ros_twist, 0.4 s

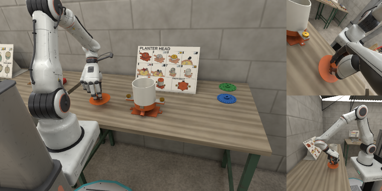R 429 -24 79, 1 0 -100, -99 -14 -1, 16, tips 22 48 176, 33 85 178, 9 84 178, -14 58 83, -30 58 75. Base. Camera -460 -455 627, 84 15 -52, 13 -99 -7

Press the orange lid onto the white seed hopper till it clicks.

twist: {linear: {x: -0.019, y: -0.139, z: 0.183}, angular: {x: 0.01, y: -0.01, z: 0.49}}
gripper: {position: 0.000}
thumb: {thumb_x: 0.001, thumb_y: 0.018, thumb_z: -0.009}
index: {index_x: -0.001, index_y: -0.009, index_z: -0.003}
middle: {middle_x: -0.002, middle_y: -0.006, middle_z: -0.003}
ring: {ring_x: 0.000, ring_y: 0.005, ring_z: -0.004}
little: {little_x: -0.002, little_y: 0.003, little_z: -0.004}
cmd_vel: {linear: {x: 0.000, y: 0.000}, angular: {z: 0.000}}
